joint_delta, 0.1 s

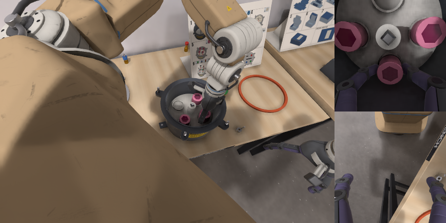R joints 93 5 -96 82 -85 3 76, 398 -94 128, 0 0 -100, 0 100 0, 126, tips 0 -74 146, 0 74 147. L joints 102 24 -118 116 -64 -1 24, 332 194 93, 0 -2 -100, 91 42 0, 36, tips 0 26 146, 0 -26 146. Torso joints 512. Base. Head 55 60. Camera 60 55 585, 28 41 -87, 82 -57 0

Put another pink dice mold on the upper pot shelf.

L493498498495503494496485t500487496i500519494 B500500500
